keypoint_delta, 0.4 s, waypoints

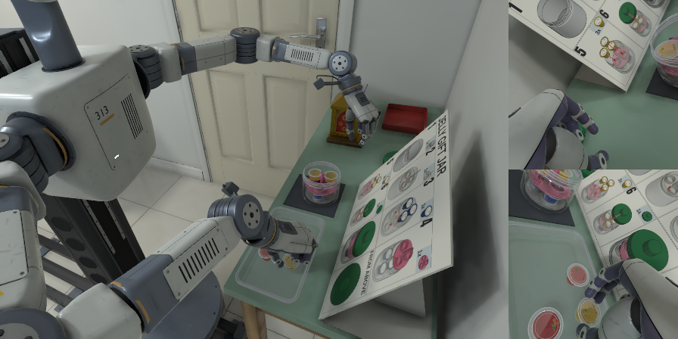R 36 566 406, 2 100 0, 93 -2 36, 34, tips 15 23 124, 24 71 125, 6 71 125, -9 41 60, -21 40 55. L 268 518 780, 0 100 0, -50 0 87, 13, tips 15 -27 124, 15 -66 126, 6 -43 74, -10 -40 66, -21 -39 60. Base. Camera 602, -5 61 79, 100 8 0

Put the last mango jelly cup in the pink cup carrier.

R504439506513501507486501496t500503499i500498500m500498499r500500500l500500500 L500500500498500504502500496t500500500i500500500m500500500r500500500l500500500 B500500500
